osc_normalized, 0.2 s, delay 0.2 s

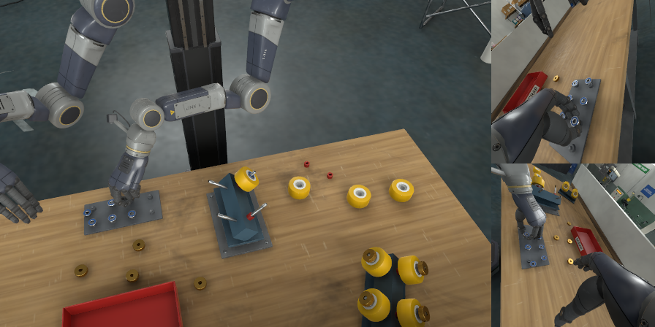R 389 -492 153, 0 1 -100, 71 70 0, 96, tips 15 -12 123, 21 106 124, 4 106 125, -13 107 122, -28 104 102. L 347 -268 34, 0 -1 -100, -70 71 -1, 15, tips 15 -32 124, 23 -61 125, 6 -63 125, -10 -41 57, -22 -41 52. Base. Camera 1010 -122 870, -63 16 -76, 25 97 0

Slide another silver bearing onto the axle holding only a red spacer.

[0.000, 0.000, 0.000, 0.000, 0.000, 0.000, -1.00, 0.000, 0.000, 0.000, 0.000, 0.000, 0.000, 0.000, 0.000, 0.000, 0.000, 0.000, 0.000, 0.000, 0.000, 0.000, 0.004, 0.014, 0.116, 0.000, 0.000, 0.000, 0.99, 0.000, 0.000, 0.000, 0.000, 0.000, 0.000, 0.000, 0.000, 0.000, 0.000, 0.000, 0.000, 0.000, 0.000, 0.000, 0.000, 0.000, 0.000]
